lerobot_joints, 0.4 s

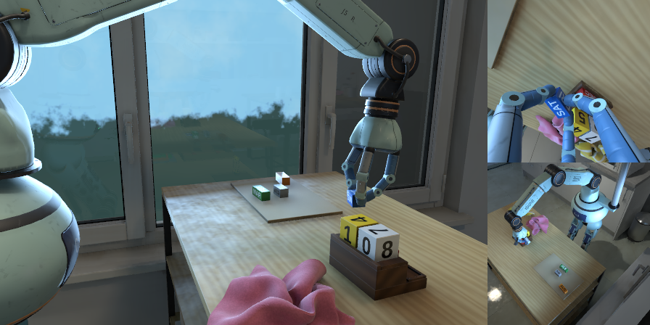R joints 7 55 62 -2 64 77, 589 -89 104, -15 -3 -99, 12 -99 2, 26, tips 0 -32 146, 0 0 143, -27 15 146. Torso joints 285. Base. Camera 98 -677 352, 37 90 -24, 93 -38 0
{"j1.pos": 7.1, "j2.pos": 54.6, "j3.pos": 62.4, "j4.pos": -2.3, "j5.pos": 64.4, "j6.pos": 77.3, "grip.pos": 18, "thumb_x.pos": 0.0, "thumb_y.pos": -32.1, "thumb_z.pos": 146.0, "index_x.pos": 0.1, "index_y.pos": -0.1, "index_z.pos": 142.9, "middle_x.pos": -26.6, "middle_y.pos": 15.2, "middle_z.pos": 145.9, "t1.pos": 285.2, "forward.pos": 0.0, "left.pos": 0.0, "turn_left.pos": 0.0}

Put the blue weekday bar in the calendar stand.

{"j1.pos": 10.7, "j2.pos": 57.5, "j3.pos": 56.2, "j4.pos": -4.2, "j5.pos": 67.4, "j6.pos": 64.0, "grip.pos": 8, "thumb_x.pos": 0.0, "thumb_y.pos": -18.2, "thumb_z.pos": 141.1, "index_x.pos": -1.0, "index_y.pos": -0.2, "index_z.pos": 142.9, "middle_x.pos": -14.4, "middle_y.pos": -0.6, "middle_z.pos": 138.9, "t1.pos": 285.2, "forward.pos": -0.2, "left.pos": 0.0, "turn_left.pos": 0.0}
